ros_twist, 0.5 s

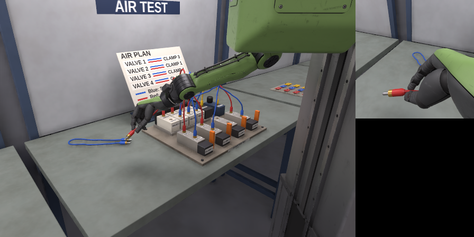R 375 -325 996, 39 39 -84, 78 -62 7, 0, tips 20 38 125, 21 56 125, 6 33 90, -11 41 109. Base. Camera 198 434 1361, 4 -92 -39, -100 -5 0

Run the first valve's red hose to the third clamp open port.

twist: {linear: {x: 0.014, y: -0.029, z: 0.060}, angular: {x: 0.20, y: -0.16, z: 0.25}}
gripper: {position: 0.000}
thumb: {thumb_x: 0.000, thumb_y: 0.000, thumb_z: 0.000}
index: {index_x: 0.000, index_y: 0.000, index_z: 0.000}
middle: {middle_x: 0.000, middle_y: 0.000, middle_z: 0.000}
ring: {ring_x: 0.000, ring_y: 0.000, ring_z: 0.000}
cmd_vel: {linear: {x: 0.000, y: 0.000}, angular: {z: 0.000}}
